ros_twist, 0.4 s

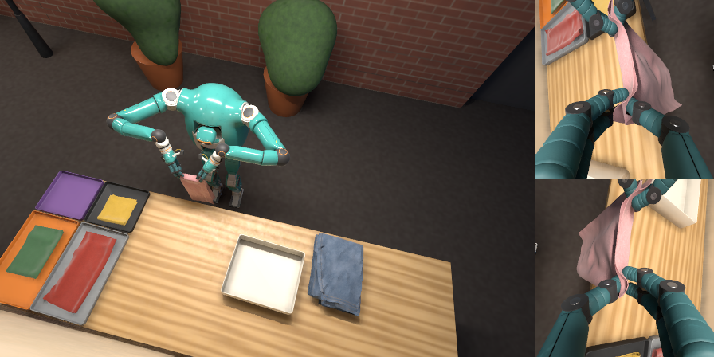R 420 -58 1073, 38 47 -80, 83 19 52, 0, tips 0 -7 146, 12 5 147, -12 6 148. L 418 58 1076, 39 -47 -79, -83 19 -52, 0, tips 0 6 145, 12 -3 147, -12 -4 148. Base. Camera 1098 512 2483, -48 -6 -87, -23 97 5

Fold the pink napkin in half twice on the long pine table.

right_twist: {linear: {x: 0.124, y: -0.001, z: -0.018}, angular: {x: 0.02, y: -0.06, z: 0.00}}
right_gripper: {position: 0.000}
right_thumb: {thumb_x: 0.000, thumb_y: 0.000, thumb_z: 0.000}
right_index: {index_x: 0.000, index_y: 0.000, index_z: 0.000}
right_middle: {middle_x: 0.000, middle_y: 0.000, middle_z: 0.000}
left_twist: {linear: {x: 0.124, y: -0.004, z: -0.020}, angular: {x: -0.02, y: -0.08, z: 0.00}}
left_gripper: {position: 0.000}
left_thumb: {thumb_x: 0.000, thumb_y: 0.000, thumb_z: 0.000}
left_index: {index_x: 0.000, index_y: 0.000, index_z: 0.000}
left_middle: {middle_x: 0.000, middle_y: 0.000, middle_z: 0.000}
cmd_vel: {linear: {x: 0.000, y: 0.000}, angular: {z: 0.000}}
